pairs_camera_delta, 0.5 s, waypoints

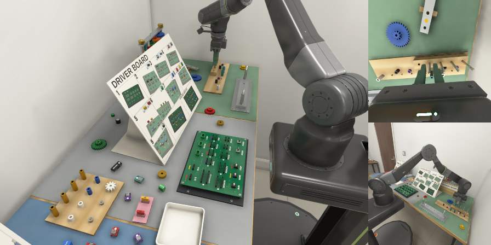R 157 -305 1212, -1 79 62, 26 -59 76, 18. Camera 1372, 1 -79 -62

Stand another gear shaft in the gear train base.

position x=+0 y=+0 z=+0 rotation rx=+0.2 ry=+0.3 rz=+0.4 grip=-18
